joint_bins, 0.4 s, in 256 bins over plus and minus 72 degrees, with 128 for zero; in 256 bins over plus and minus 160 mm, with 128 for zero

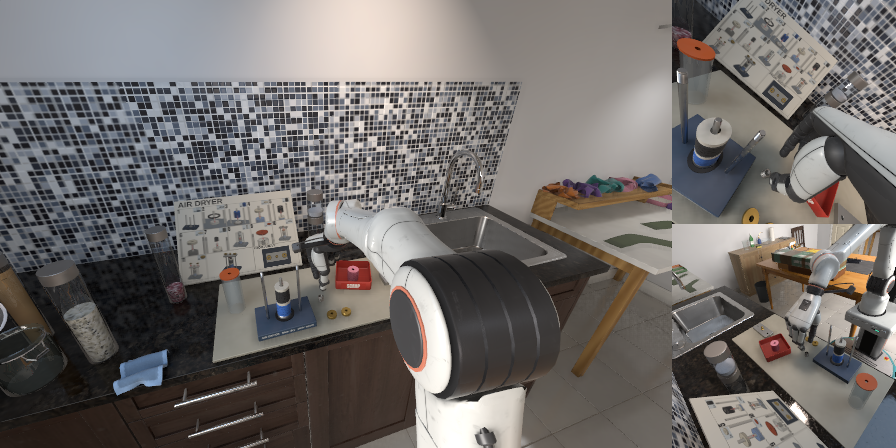R joints 1 11 99 1 39 -29, 694 31 84, 0 -1 -100, 99 17 0, 18, tips 21 39 177, 22 94 178, 9 62 106, -14 57 94, -30 55 84. Torso joints 430. Camera 31 136 618, 86 -20 -46, -23 -97 0

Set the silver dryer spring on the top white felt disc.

128 131 133 133 119 127 33 128 128 128 128 128 128 128 128 128 128 128 128 128 128 128 128
